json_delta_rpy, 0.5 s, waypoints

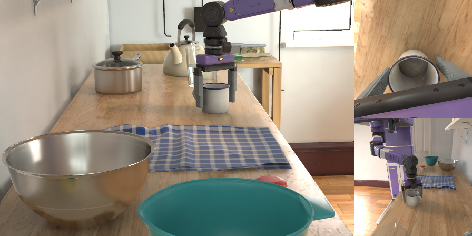R 797 457 33, 0 0 -100, -53 85 0, 110. Camera -946 603 424, 97 -2 -25, -2 -100 -2

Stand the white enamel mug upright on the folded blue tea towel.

{"arm": {"position": {"x": -0.4, "y": 0.8, "z": 0.3}, "grip": 0.64}}
